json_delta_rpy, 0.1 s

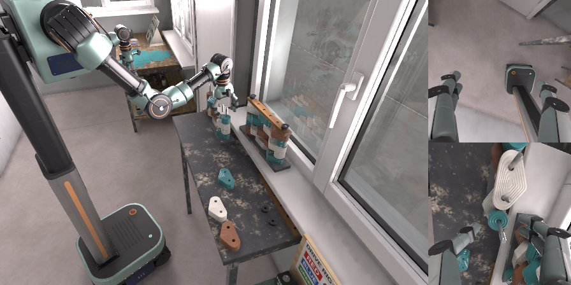R 580 -306 166, 12 -2 -99, 98 -13 13, 66, tips 0 -42 145, 12 41 146, -12 41 147. L 424 327 176, 0 0 -100, 0 -100 0, 126, tips 0 75 145, 12 -74 147, -12 -74 147. Base. Camera -112 -1030 782, 51 59 -62, 76 -65 0

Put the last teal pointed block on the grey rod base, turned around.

{"right": {"position": {"x": -3.2, "y": -1.2, "z": 16.3}, "rotation": {"roll": 0.0, "pitch": 0.0, "yaw": -0.5}, "grip": 0.54}}
